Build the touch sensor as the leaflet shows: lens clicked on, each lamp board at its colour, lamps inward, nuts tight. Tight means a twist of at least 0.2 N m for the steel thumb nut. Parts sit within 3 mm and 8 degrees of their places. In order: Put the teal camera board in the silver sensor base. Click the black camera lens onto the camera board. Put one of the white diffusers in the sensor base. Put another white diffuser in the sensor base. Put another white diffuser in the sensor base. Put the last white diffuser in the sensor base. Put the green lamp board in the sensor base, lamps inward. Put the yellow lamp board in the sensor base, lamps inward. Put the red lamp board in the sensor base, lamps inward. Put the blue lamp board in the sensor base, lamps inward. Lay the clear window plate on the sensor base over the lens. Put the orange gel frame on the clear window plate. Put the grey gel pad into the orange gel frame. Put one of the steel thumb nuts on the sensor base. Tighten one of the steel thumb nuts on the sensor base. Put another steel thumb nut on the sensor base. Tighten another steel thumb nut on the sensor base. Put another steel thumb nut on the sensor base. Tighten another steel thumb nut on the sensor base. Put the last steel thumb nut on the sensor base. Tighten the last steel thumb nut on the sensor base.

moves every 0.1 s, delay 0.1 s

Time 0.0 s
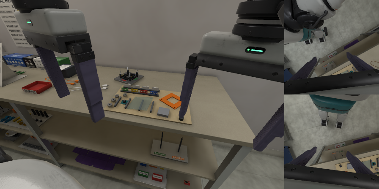C533 R540551294500600500420500560128e587498238 L466544305500600500420500560128e395499294 E536533

hold
R500498500 L500498500
R500493500e500493500 L500492500e500493500
R500485500e500484500 L500485500e500485500
R500479500e500480500 L500480500e500480500
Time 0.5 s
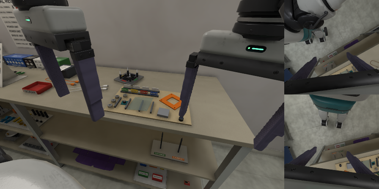C533 R540551294500600500420500560128e587499237 L466544305500600500420500560128e395500294 E536533

R500475500e499479500 L500476500e501478499
R500477500e499479500 L500477500e501478499
R500479500e500479500 L500479500e500479499
R500480500e500480500 L500480500e500480500
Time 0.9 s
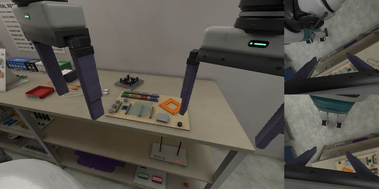C533 R540549294500600500420500560128e587498238 L466543305500600500420500560128e395499293 E536533

R500481500e500480500 L500480500e500481500
R500482500e500481500 L500481500e500481500
R500481500e500481500 L500481500e500481500
R500481500e500481500 L500481500e500481500
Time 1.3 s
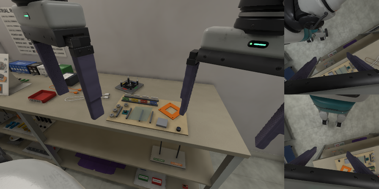C533 R540549294500600500420500560128e587498237 L466543305500600500420500559128e395499293 E536533

R500481500e500481500 L500481500e500481500
R500482500e501481500 L500482500e500481500
R500486500e502482501 L500486500e499483502
R500493500e502488501 L500493500e498489502
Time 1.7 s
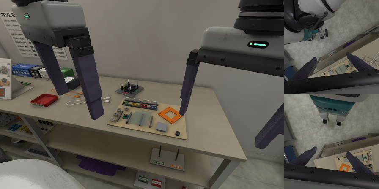C533 R540550294500600500420500560128e587498237 L466543305500600500420500559128e395499293 E536533

hold
hold
hold
hold
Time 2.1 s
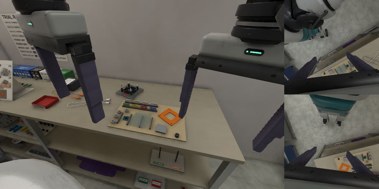C533 R540552294500600500420500560128e587498238 L466545305500600500420500559128e395499294 E536533

R500499500
E510500
E535500
E568499
E595499
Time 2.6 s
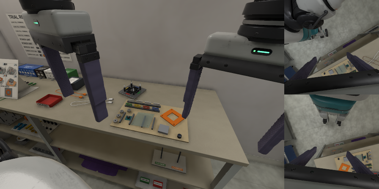C533 R543551292500600500423500563128e587498233 L470545306500600500423500563128e398499299 E539533

E605499
E594499
E564499
hold
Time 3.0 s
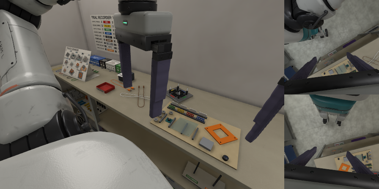C533 R565551270500600500455500589128e582498198 L504545313500600500455500589128e435499335 E563533

hold
hold
hold
hold
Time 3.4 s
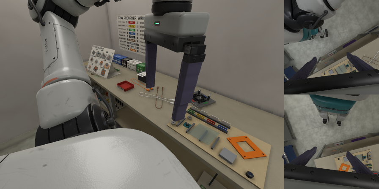C533 R569552262500600500466500594128e578498189 L514545312500600500466500594128e448499342 E570533

hold
R502500495
R505499488
R509499477
R512499467
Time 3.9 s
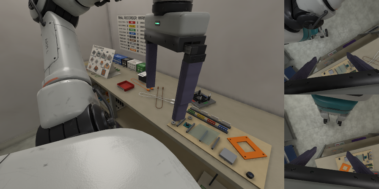C533 R571551258500600500466500594128e578498186 L514545312500600500466500594128e448499342 E570533

R515499460
R516500457e505505458
R516501459e503506460
R514501463e502507465
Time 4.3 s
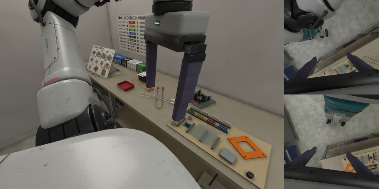C533 R577551241500600501466499594128e582500169 L514545312500600500466500594128e448499342 E570533

R509501473e500505476
R504501483
R501500493
hold
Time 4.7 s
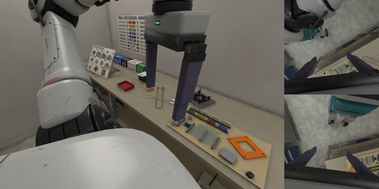C533 R581552230500600501466499594128e582503157 L514544312500600500466500594128e448499342 E570533

hold
R500500500
B503500496
B508500488
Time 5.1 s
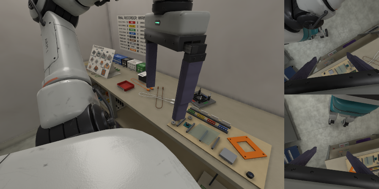C533 R581551230500600500466500594128e582503157 L514544312500600500466500594128e448499341 E570533

B513500479
B519499471
R501500499 B524499464
B529499457
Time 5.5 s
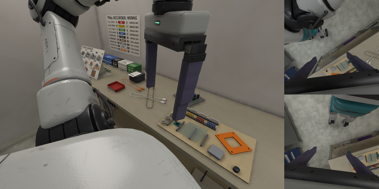C533 R581551230500600500466500594128e582503158 L514544312500600500466500594128e445499341 E570533

L502500500 B533499450
B537498443
B541498437
B544497433
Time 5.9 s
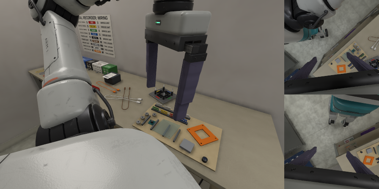C533 R581551230500600500466500594128e582503158 L514544312500600500466500594128e443499340 E570533

B546497429
B549496425
B551496422
R501500499 B552496421
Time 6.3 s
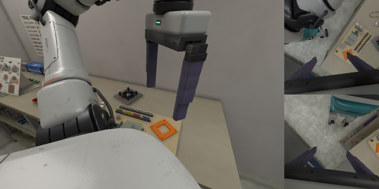C533 R581551230500600500466500594128e581503159 L514544312500600500466500594128e442499339 E570533

B552496420
B552496420
B551496421
B550497423
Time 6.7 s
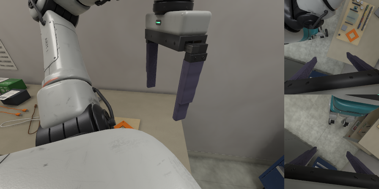C533 R581551230500600500466500594128e581503159 L514544312500600500466500594128e442499339 E570533

B548497426
B546497429
B543497433
B540498438
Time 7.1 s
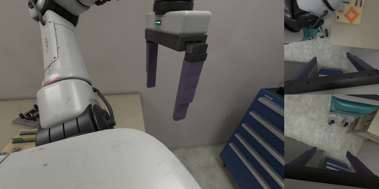C533 R581551230500600500466500594128e581503158 L514544312500600500466500594128e443498339 E570533

B536498445
R499500500 B532498451
B528499458
B523500465
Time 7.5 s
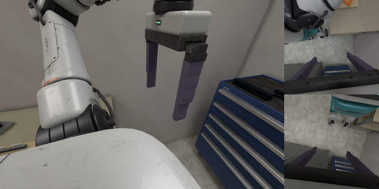C533 R581551230500600500466500594128e581503158 L514544312500600500466500594128e445498340 E570533

R499500501 B518500473
L498500500 B512500481
B507500489
R499499500 B501500496
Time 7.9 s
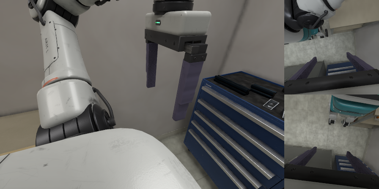C533 R581552230500600500466500594128e582503157 L514544312500600500466500594128e447499341 E570533

B496500500
B490500501
B485500501
B479500501
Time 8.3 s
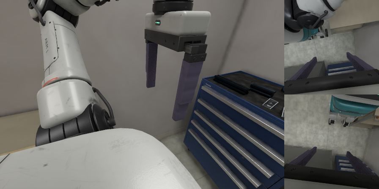C533 R581551230500600500466500594128e583503157 L514545312500600500466500594128e449499342 E570533

B474500501
B469500501
B464500501
B459500501
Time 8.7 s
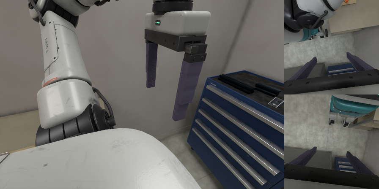C533 R581551230500600500466500594128e584503158 L514544312500600500466500594128e450499342 E570533

B455500501
B451500502
B447500502
B443500502
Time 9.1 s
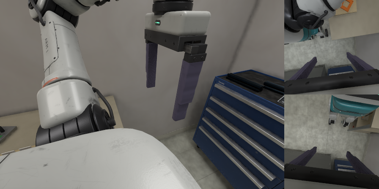C533 R581551230500600500466500594128e585503158 L514544312500600500466500594128e451499342 E570533

B440499502
B437499502
B434500503
R500500500 B432500503
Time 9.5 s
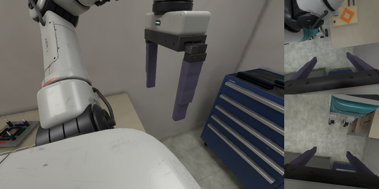C533 R581551230500600500466500594128e585503159 L514544312500600500466500594128e452499343 E570533

B431500503
B429500502
B428500502
B428500503
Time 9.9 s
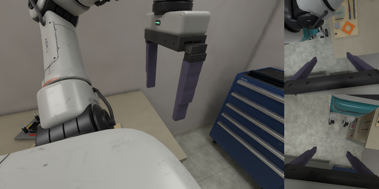C533 R581551230500600500466500594128e586503159 L514544312500600500466500594128e452499343 E570533

B428500503
B429500502
B430500502
L500500500 B431500503
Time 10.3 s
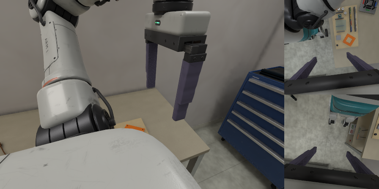C533 R581551230500600500466500594128e586503159 L514544312500600500466500594128e452499343 E570533

B432499503
B434499502
B437500502
B440500502
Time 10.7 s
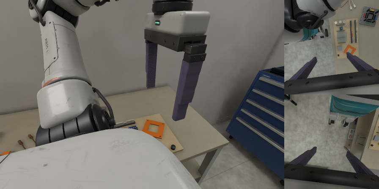C533 R581551230500600500466500594128e585503159 L514544312500600500466500594128e452499343 E570533

B444500502
B447500502
B451500502
B455500502
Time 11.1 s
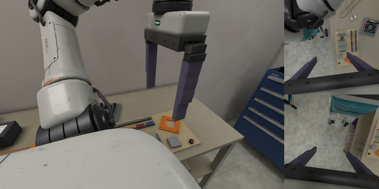C533 R581551230500600500466500594128e585503158 L514544312500600500466500594128e451499343 E570533

B460500502
B464500501
B469500501
B475500501
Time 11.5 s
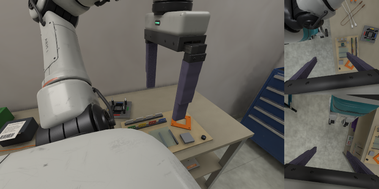C533 R581551230500600500466500594128e584503158 L514544312500600500466500594128e450499342 E570533

B480500501
B485500500
B491500500
B496500500
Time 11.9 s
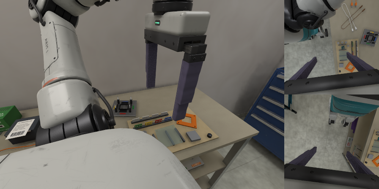C533 R581551230500600500466500594128e583503158 L514544312500600500466500594128e449499342 E570533

hold
hold
hold
hold
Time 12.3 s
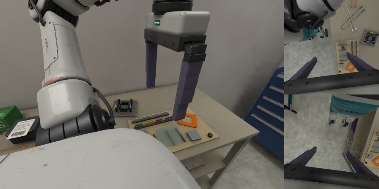C533 R581551230500600500466500594128e582503157 L514544312500600500466500594128e448499342 E570533

hold
L501501503500496500500
L502502507500490499500
L504502512499483499500
L505504518499476499500
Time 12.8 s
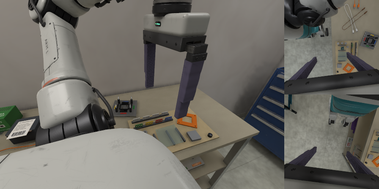C533 R581551230500600500466500594128e582503157 L514545314501600500456500590128e448499342 E570533

L506506523499470499500
L506508526499465499500e496511506
L504510529500461499500e496512506
L503513532500459499500e495512505
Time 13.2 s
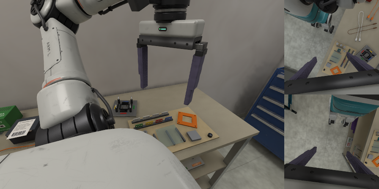C533 R581551230500600500466500594128e582503157 L517548324502600498418503558128e446503344 E570533

L502515532499458500500e495512505
L500516532499458501500e496512505
L499517531500459501500e497512504
L498517528501462502500e497511504
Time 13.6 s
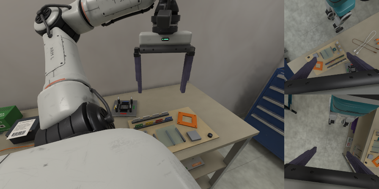C533 R581552230500600500466500594128e582503157 L517555339503600498400503496128e444509346 E570533

L497516525501466502500e498509504
L496514521501472502500e498508503
L496512516501478501500e498507502
L498509511501484501500e499505502
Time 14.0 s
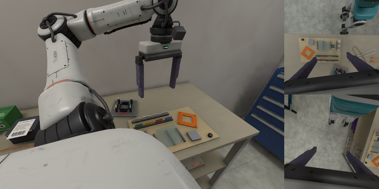C533 R581551230500600500466500594128e582502157 L516562349500600499413500450128e443513348 E570533

L499505506500491501500
hold
hold
hold
